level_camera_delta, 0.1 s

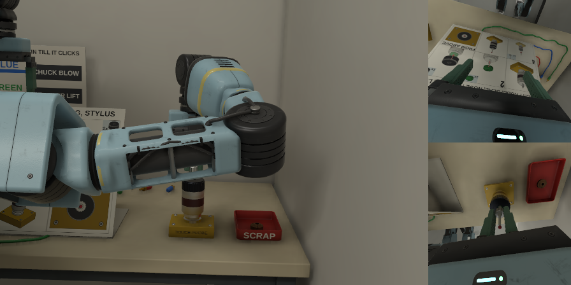R -38 234 966, 0 100 0, 99 0 12, 19. L -444 93 944, 0 100 0, -100 0 0, 110. Base. Camera 1289, 1 18 98, 100 -4 0

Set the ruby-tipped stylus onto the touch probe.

R500507500500500500481 B500500500
